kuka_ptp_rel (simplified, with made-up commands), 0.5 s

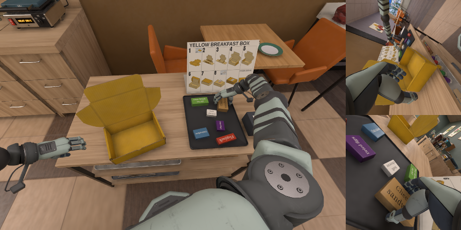R joints 75 54 46 26 -2 -70 -112, 489 -534 769, 0 1 -100, 54 84 0, 71, tips 13 -3 104, 18 81 105, 3 81 105, -10 82 103. L joints 139 36 -8 112 -31 -28 -110, 450 219 913, 26 -16 -95, 0 99 -17, 48, tips 13 -9 105, 18 -69 105, 3 -70 105, -10 -70 102. Torso joints 707. Base. Head -25 55. Camera 120 -32 1429, 52 -24 -82, -42 -91 0

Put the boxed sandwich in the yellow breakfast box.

R: PTP_REL {A1 -0.92, A2 -0.42, A3 0.70, A4 -0.99, A5 -0.12, A6 -0.31, A7 0.00}
R: GRIP(71.1)
